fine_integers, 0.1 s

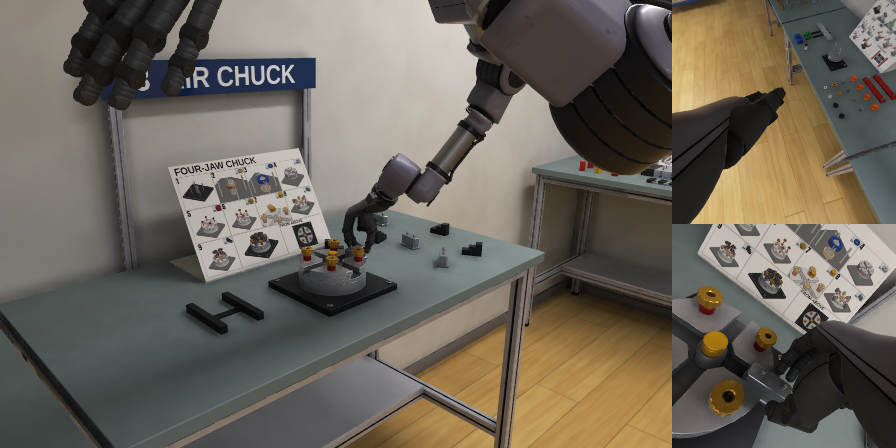R 89 -459 938, 1 1 -100, 51 -86 0, 33, tips 15 23 124, 23 70 125, 5 70 125, -11 40 66, -27 38 59. L 447 331 1402, -6 -50 -87, -78 -52 35, 29, tips 55 -104 74, 30 -143 97, 5 -154 102, -20 -144 98, -44 -120 88. Base. Camera 452 823 1410, -22 -93 -30, -97 23 1
8907,-45900,93821,-30237,-8207,-217,3264,1532,2271,12407,2259,7048,12518,500,7023,12499,-1135,4048,6560,-2712,3794,5930,44737,33119,140236,23727,-11547,2364,2937,5517,-10392,7413,3028,-14301,9668,500,-15357,10208,-2006,-14427,9795,-4378,-11994,8822,0,0,0

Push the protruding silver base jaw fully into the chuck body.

7493,-48029,93715,-30259,-8223,-121,3254,1544,2281,12408,2268,7040,12520,500,7077,12546,-1151,4049,6492,-2730,3785,5872,44712,33083,140204,23727,-11545,2363,2915,5524,-10388,7415,3068,-14255,9748,500,-15327,10225,-1985,-14421,9818,-4382,-12213,8501,-6,-3,0
